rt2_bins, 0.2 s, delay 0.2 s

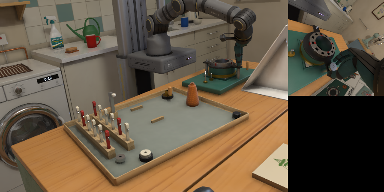R 535 8 958, 1 0 -100, -52 86 0, 32, tips 13 17 105, 18 62 105, 3 62 106. Base. Camera 1100 -999 1264, -72 59 -36, 66 74 -9

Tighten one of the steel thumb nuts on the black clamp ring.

0 128 128 128 128 128 128 236 128 128 128 128 125 128 128 125 128 128 128 128
